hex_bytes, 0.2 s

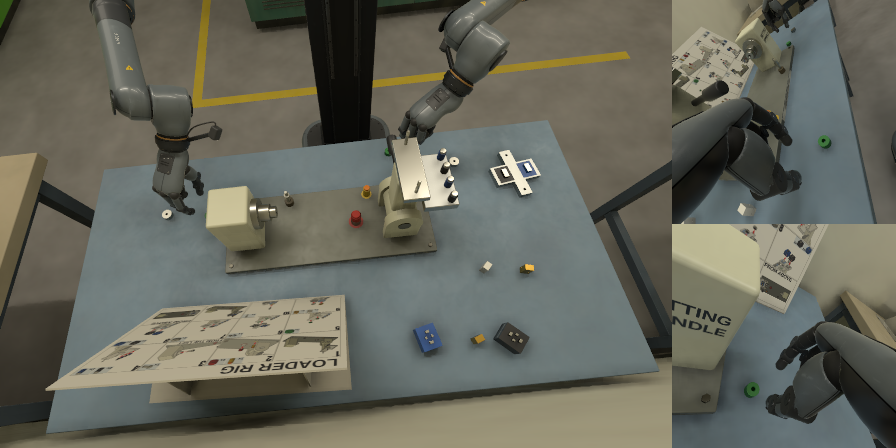R -376 672 359, -1 100 -4, -37 -4 -93, 21, tips 17 21 124, 26 71 125, 6 44 75, -13 40 66. L 160 655 514, -3 100 0, 83 2 55, 20, tips 17 -21 123, 26 -71 125, 6 -44 75, -13 -40 66. Base. Camera 752, -5 92 40, 100 5 0

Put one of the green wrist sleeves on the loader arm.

83C80A8DA800800800C9C8008008008008008008008008008008008008F374A91A82E8066C2CB6800800800800800800800800800800800800800800800
